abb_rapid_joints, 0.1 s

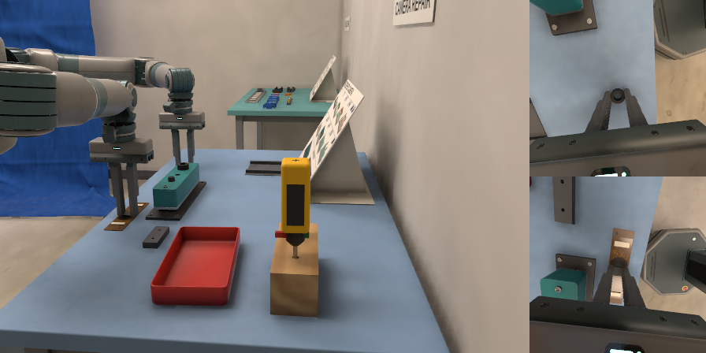R joints 92 44 -99 129 -94 83 6, 467 -187 16, 0 0 -100, -98 19 0, 19. L joints 84 39 -88 110 85 -90 -31, 570 179 15, 0 0 -100, -98 19 0, 28. Torso joints 575. Camera 695 -1205 402, 8 95 -30, 100 -9 0
T_ROB_R: MoveAbsJ [91.9,44.5,-98.6,128.9,-93.7,83.4,5.7], vmax, fine, tool0;
T_ROB_R: g_MoveTo 19.1;
T_ROB_L: MoveAbsJ [84.4,39.3,-87.8,109.5,85.3,-89.9,-30.9], vmax, fine, tool0;
T_ROB_L: g_MoveTo 28.3;
Set_torso [575.4];

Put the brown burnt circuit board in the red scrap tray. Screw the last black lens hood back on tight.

T_ROB_R: g_MoveTo 0.0;
T_ROB_L: MoveAbsJ [84.3,39.3,-87.8,109.5,85.4,-89.9,-31.1], vmax, fine, tool0;
T_ROB_L: g_MoveTo 0.0;
